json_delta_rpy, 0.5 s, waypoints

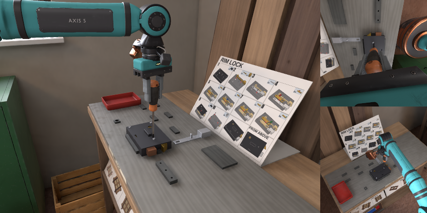R 715 -81 212, 0 0 -100, -97 -25 0, 33. Camera 464 -708 478, 37 84 -41, 92 -40 0

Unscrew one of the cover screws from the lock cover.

{"arm": {"position": {"x": -4.1, "y": 0.9, "z": -0.2}, "rotation": {"roll": 0.5, "pitch": -0.3, "yaw": -60.8}, "grip": 0.21}}
